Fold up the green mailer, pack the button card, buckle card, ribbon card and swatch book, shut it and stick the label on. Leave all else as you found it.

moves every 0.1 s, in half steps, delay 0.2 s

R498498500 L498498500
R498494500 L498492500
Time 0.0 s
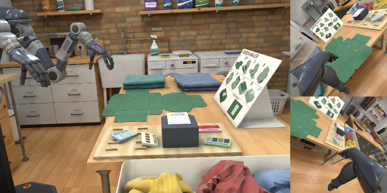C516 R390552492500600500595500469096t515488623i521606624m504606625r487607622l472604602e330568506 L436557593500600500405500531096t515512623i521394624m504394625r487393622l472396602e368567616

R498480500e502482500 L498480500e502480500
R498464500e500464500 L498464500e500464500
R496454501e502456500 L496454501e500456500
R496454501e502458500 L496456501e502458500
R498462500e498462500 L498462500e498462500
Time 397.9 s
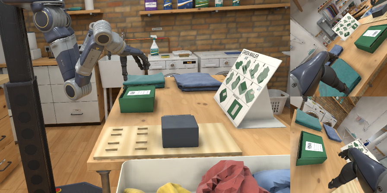C516 R485552518517597518565475572094t515492624i521601626m504601625r488602622l473600605e423565518 L452551665523597491410524537096t515512623i521395624m504394625r487393622l472395602e396565640

hold
hold
hold
hold
hold
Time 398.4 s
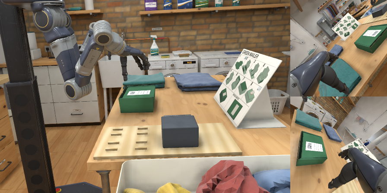C516 R485552518517597518565475572094t515492624i521601626m504601625r488602622l473600605e423565518 L452551666523597491410524537096t515512623i521395624m504394625r487393622l472395602e396565640

hold
hold
hold
hold
hold
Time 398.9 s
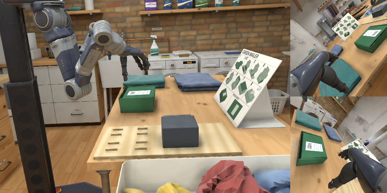C516 R485552518517597518565475571094t515492624i521601626m504601625r488602622l473600605e423565518 L452551666523597491410524537096t515512623i521395624m504394625r487393622l472395602e396565640

hold
hold
hold
hold
hold
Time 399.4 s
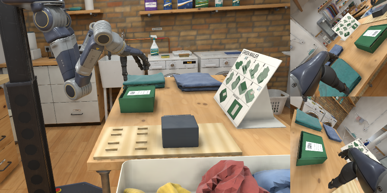C516 R485552518517597518566475571094t515492624i521601626m504601625r488602622l473600605e423565518 L452551666523597491410524537096t515512623i521395624m504394625r487393622l472395602e396565640

done
